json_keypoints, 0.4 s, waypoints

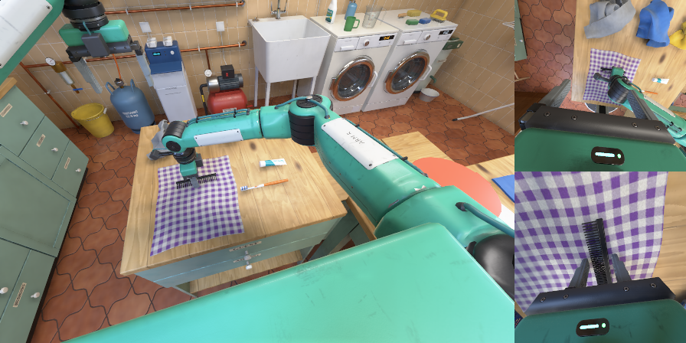R 608 79 835, 0 0 -100, 100 0 0, 44. L 674 163 1181, 0 0 -100, 0 -100 0, 110. Base. Camera 130 -20 1428, 59 -18 -78, -28 -96 0
{"right": {"points": [607.8, 79.2, 954.6, 575.8, 79.1, 834.7, 639.5, 79.3, 834.6]}, "left": {"points": [674.0, 163.4, 1301.2, 673.7, 98.4, 1181.2, 673.6, 228.4, 1181.2]}, "base": [0.0, 0.0, 0.000]}

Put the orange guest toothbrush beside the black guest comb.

{"right": {"points": [607.6, 79.0, 963.0, 577.5, 78.8, 843.0, 637.2, 79.1, 842.9]}, "left": {"points": [673.8, 163.5, 1301.2, 673.5, 98.6, 1181.2, 673.5, 228.6, 1181.3]}, "base": [0.2, -0.1, 0.000]}
